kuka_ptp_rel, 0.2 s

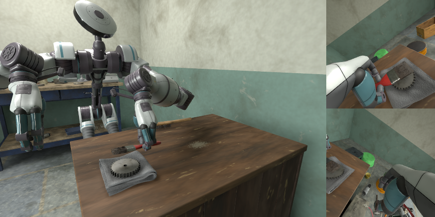R joints 99 63 -61 116 -125 79 -127, 744 -310 153, 1 0 -100, 100 -8 1, 42, tips 22 27 153, 30 89 154, 6 90 154. L joints 92 26 -59 102 34 -90 54, 801 1 74, -1 0 -100, -100 7 1, 2, tips 25 -41 134, 27 -71 135, 8 -56 79. Torso joints 364. Camera 1335 -234 369, -84 48 -25, 50 87 0

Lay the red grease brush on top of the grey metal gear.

R: PTP_REL {A1 -0.02, A2 -0.08, A3 -0.05, A4 0.00, A5 -0.09, A6 0.06, A7 0.06}
R: GRIP(42.2)
L: PTP_REL {A1 0.26, A2 -3.18, A3 -1.24, A4 -3.02, A5 -1.53, A6 0.61, A7 0.67}
L: GRIP(0.0)
L: SET_thumb({thumb_x 1.1, thumb_y -3.2, thumb_z -2.0})
L: SET_index({index_x 1.0, index_y 3.0, index_z -2.0})
